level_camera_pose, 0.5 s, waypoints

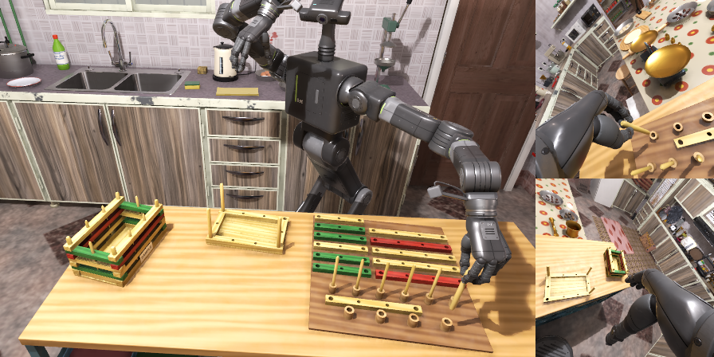R -35 304 1134, 0 100 0, -78 0 -63, 96, tips 15 -12 123, 21 106 124, 4 106 125, -13 107 122, -28 104 102. L 460 609 562, 0 100 0, -2 0 100, 4, tips 16 -34 124, 24 -55 125, 6 -52 125, -10 -41 61, -21 -40 55. Base. Camera 806, 1 54 84, 100 -2 0
R491576533500600500422500437096t500500500i500500500m500500500r500500500l500500500 L615652390500600500498500600004t500500500i500500500m500500500r500500500l500500500 B500500500

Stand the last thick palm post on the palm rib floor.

R491576534 L599632407500600500523500597000t500496499i499503499m501501500r499499499l500500501
